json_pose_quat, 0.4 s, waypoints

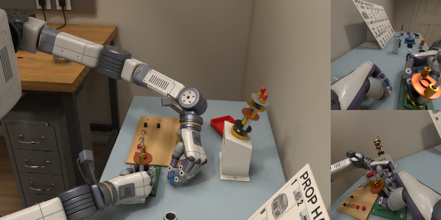R 539 -107 864, 5 93 -36, 99 -1 12, 7, tips 22 31 124, 17 63 125, 6 43 72, -10 40 64, -21 39 58. L 622 -103 841, -45 -35 -82, -59 81 -2, 1, tips 15 -34 124, 16 -57 126, 6 -43 68, -10 -40 60, -21 -40 54. Base. Camera 677 -840 1475, -9 86 -50, 99 11 1
{"right": {"position": [0.539, -0.107, 0.864], "rotation": [0.363, -0.561, -0.603, -0.436], "gripper": 0.007, "thumb": [0.022, 0.031, 0.124], "index": [0.017, 0.063, 0.125], "middle": [0.006, 0.043, 0.072], "ring": [-0.010, 0.040, 0.064], "little": [-0.021, 0.039, 0.058]}, "left": {"position": [0.622, -0.103, 0.841], "rotation": [0.283, 0.290, -0.908, 0.103], "gripper": 0.001, "thumb": [0.015, -0.034, 0.124], "index": [0.016, -0.057, 0.126], "middle": [0.006, -0.043, 0.068], "ring": [-0.010, -0.040, 0.060], "little": [-0.021, -0.040, 0.054]}, "base": [0.000, 0.000, 0.000]}

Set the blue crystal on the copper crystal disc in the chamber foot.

{"right": {"position": [0.539, -0.106, 0.851], "rotation": [0.364, -0.566, -0.604, -0.426], "gripper": 0.008, "thumb": [0.015, 0.030, 0.124], "index": [0.015, 0.063, 0.125]}, "left": {"position": [0.624, -0.104, 0.854], "rotation": [0.284, 0.291, -0.908, 0.103], "gripper": 0.000, "thumb": [0.016, -0.047, 0.121], "index": [0.018, -0.046, 0.122], "middle": [0.006, -0.044, 0.064], "ring": [-0.010, -0.041, 0.057], "little": [-0.021, -0.041, 0.053]}}
